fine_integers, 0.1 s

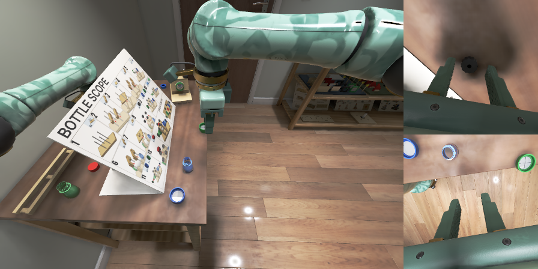R 513 2 934, 1 0 -100, 99 11 1, 31. L 663 405 790, 0 0 -100, 72 69 0, 46. Base. Head 3 48. Camera 215 4 1220, 67 3 -74, 5 -100 0
51331,165,93425,20929,23368,126,3140,66251,40468,79002,12276,28863,-9,4595,0,0,0,516,8331

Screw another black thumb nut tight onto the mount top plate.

51311,176,93443,20919,23375,132,3140,66307,40477,77820,12270,28851,29,4595,-1,10,-1,516,8331
